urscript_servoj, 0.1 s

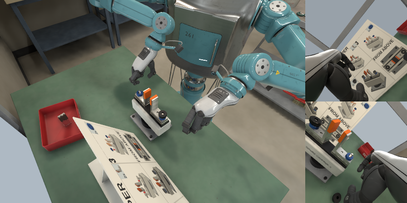R joints 113 25 -100 120 -115 96 -65, 478 -89 119, 1 0 -100, 94 -35 1, 25, tips 17 19 107, 17 75 108, 7 43 74. L joints 81 47 -60 109 42 -63 38, 627 173 193, 42 -5 -90, -84 35 -41, 24, tips 17 -20 107, 16 -74 108, 6 -44 75. Torso joints 256. Base. Camera 885 196 622, -53 -31 -79, -52 86 1
servoj([1.9793, 0.4397, -1.7471, 2.0948, -2.0155, 1.6719, -1.1377]) # right
rq_move(188) # right
set_thumb([0.017, 0.019, 0.107]) # right
set_index([0.017, 0.075, 0.108]) # right
set_middle([0.007, 0.043, 0.074]) # right
servoj([1.4221, 0.8146, -1.0424, 1.9102, 0.7309, -1.0940, 0.6688]) # left
rq_move(192) # left
set_thumb([0.017, -0.020, 0.107]) # left
set_index([0.016, -0.074, 0.108]) # left
set_middle([0.006, -0.044, 0.075]) # left
set_torso([0.256])
set_base([0.000, 0.000, 0.0000])

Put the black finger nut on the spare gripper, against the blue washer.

servoj([1.9091, 0.4548, -1.8139, 2.1847, -2.1057, 1.6728, -1.0382]) # right
set_thumb([0.016, 0.018, 0.107]) # right
set_index([0.016, 0.075, 0.108]) # right
servoj([1.4225, 0.8144, -1.0426, 1.9103, 0.7303, -1.0953, 0.6690]) # left
rq_move(191) # left
